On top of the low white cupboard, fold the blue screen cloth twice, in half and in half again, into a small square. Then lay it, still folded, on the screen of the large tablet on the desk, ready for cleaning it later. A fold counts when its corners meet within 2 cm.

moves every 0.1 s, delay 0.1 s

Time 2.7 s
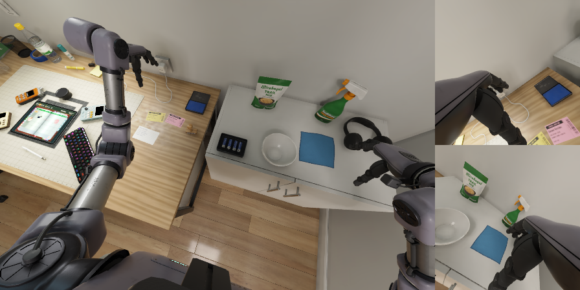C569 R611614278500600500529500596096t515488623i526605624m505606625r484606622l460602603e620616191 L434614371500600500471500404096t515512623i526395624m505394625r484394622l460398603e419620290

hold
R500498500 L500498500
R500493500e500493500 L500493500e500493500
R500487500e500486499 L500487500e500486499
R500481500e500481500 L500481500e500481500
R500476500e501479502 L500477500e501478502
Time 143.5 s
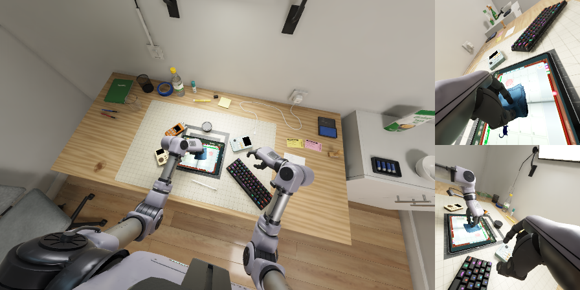C569 R546672297469595508454478586025t515519624i523574625m505544574r489540566l473537560e539654205 L474714320500600501404500472007t515470624i522438625m505457573r489460563l473462558e438654237

Lt500504500i501493501
Lt500501500
Lt500499500
L500501499t500497500i500496501
L500497499t500498500i500498501
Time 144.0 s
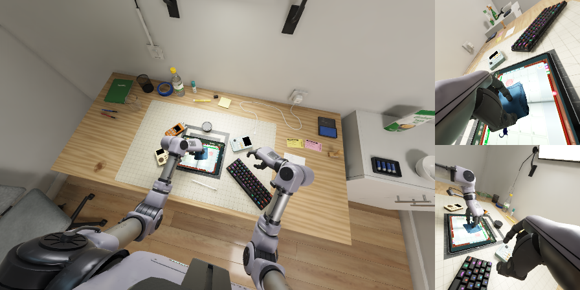C569 R546672297469595508454478586025t515519624i523574625m505544574r489540566l473537560e539654205 L474714320500600500404500472013t515472624i522432626m505457574r489460566l473462559e438654237

L500491499t499500500i500499500
L499483500t500502500i500502500
L496477501
L493475502i500501500
L493477502
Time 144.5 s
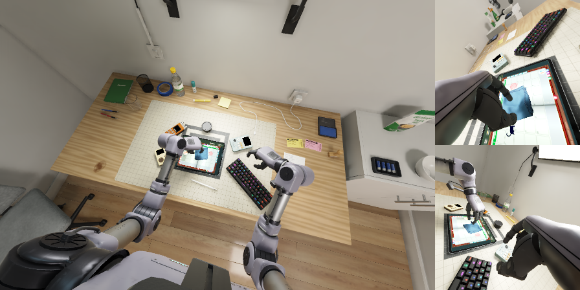C569 R546672297469595508454478586025t515519624i523574625m505544574r489540566l473537560e539654205 L473704320500600501404500472014t515474624i522433626m505457574r489460566l473462559e436654237

L496486501
L498495501
hold
hold
L496485501t500502500i500499500
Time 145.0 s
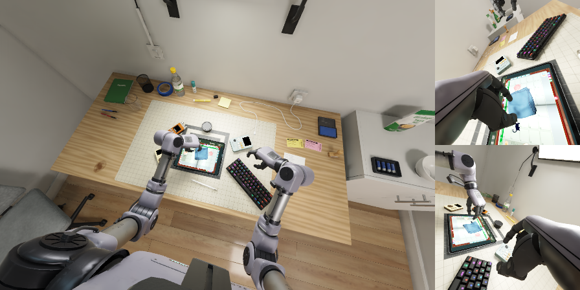C569 R546672297469595508454478586025t515519624i523574625m505544574r489540566l473537560e539654205 L471700320500600500404500472014t515474624i522433626m505457574r489460566l473462559e434654237

L491471501t500505500i500495500
L486468499t500508500i501492500
L483471495t500510500i501489500
L481473492t500510500i501490500
L478474490
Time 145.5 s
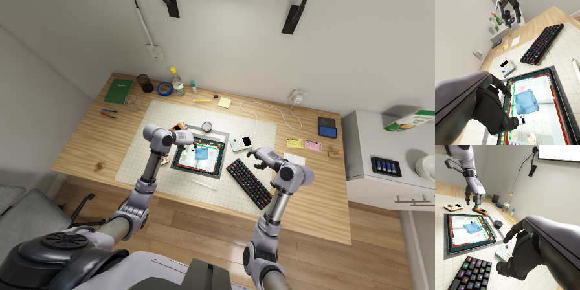C569 R546672297469595508454478586025t515519624i523574625m505544574r489540566l473537560e539654205 L464684319500600501404500472030t515484624i523422626m505457574r489460566l473462559e421652238

L477476490
L477477490
L483482492
L489488494
L495495497
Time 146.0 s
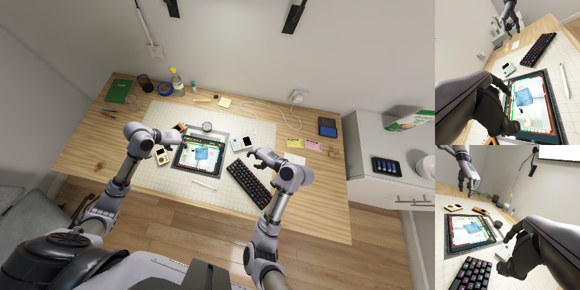C569 R546672297469595508454478586025t515519624i523574625m505544574r489540566l473537560e539654205 L454674314500600501404500472035t515488624i524419626m505457574r489460566l473462559e399643237

hold
L500500500
hold
L500500500
hold
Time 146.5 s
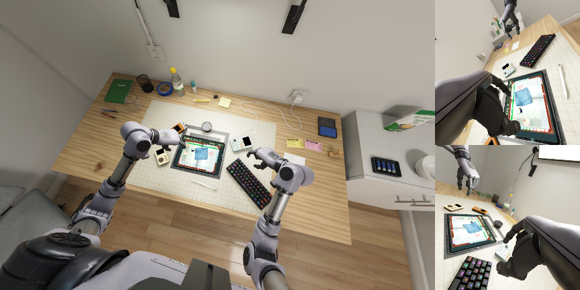C569 R546672297469595508454478586025t515519624i523574625m505544574r489540566l473537560e539654205 L453673314500600500404500472035t515488624i524419626m505457574r489460566l473462559e398643237

hold
hold
hold
hold
hold
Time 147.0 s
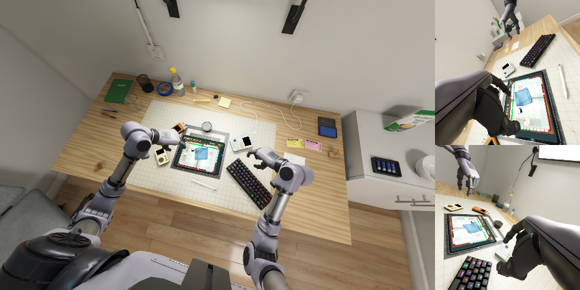C569 R546672297469595508454478586025t515519624i523574625m505544574r489540566l473537560e539654205 L453673314500600500404500472035t515488624i524419626m505457574r489460566l473462559e398643237

done
